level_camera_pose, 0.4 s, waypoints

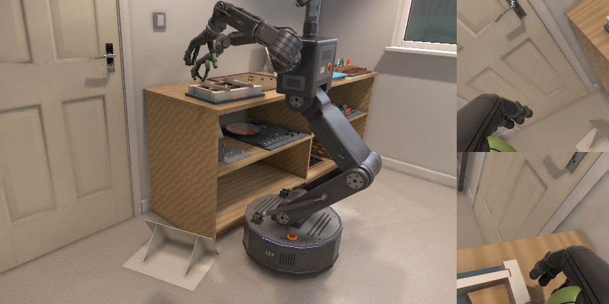R -126 338 1917, 0 99 -14, -100 1 4, 34, tips 16 40 124, 21 89 125, 4 89 125, -13 59 121, -28 91 108. L -93 197 1436, 0 100 0, 83 0 -55, 96, tips 15 12 123, 21 -106 124, 4 -106 125, -13 -107 122, -28 -104 102. Base. Camera 1254, 1 37 93, 100 -3 0
R468584729500599486400501504034t500500500i500500500m500500500r500500500l500500500 L477549609500600500583500445096t500500500i500500500m500500500r500500500l500500500 B500500500

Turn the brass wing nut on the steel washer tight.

R468585729500599486400501504015t502514494r502485495l501501499
